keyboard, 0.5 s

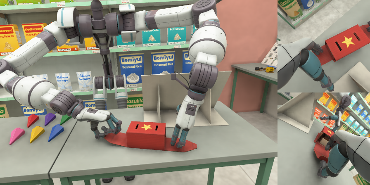R -152 440 655, 34 94 -7, 92 -35 -19, 27, tips 24 25 133, 25 91 135, 9 54 93. L 144 398 635, -11 79 60, 27 -56 79, 119, tips 21 14 152, 30 -130 154, 6 -130 154. Base. Camera 463, -2 34 94, 100 6 0

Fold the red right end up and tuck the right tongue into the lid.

R> d2 r2 x1
